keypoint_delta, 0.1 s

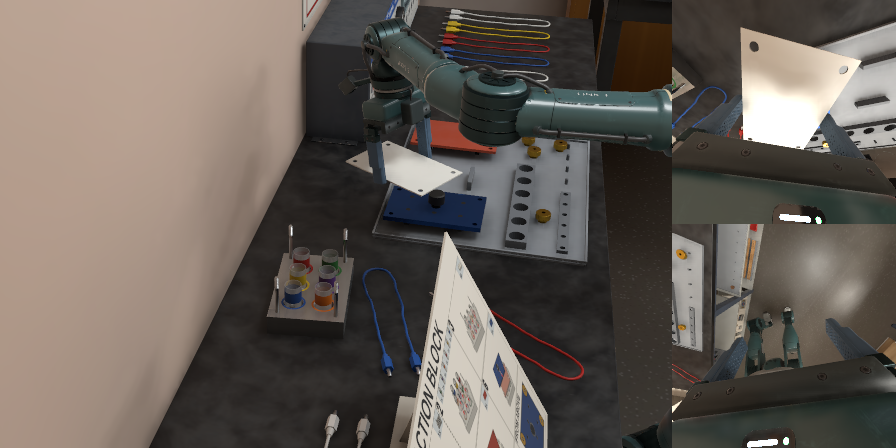R 781 562 1644, 0 100 0, 94 0 35, 110. L 123 774 1452, 15 98 -14, 69 -1 73, 105. Base. Camera 889, 1 52 85, 100 -2 0

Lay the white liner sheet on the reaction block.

R500500500 L468494450502501467479499517 B500500500
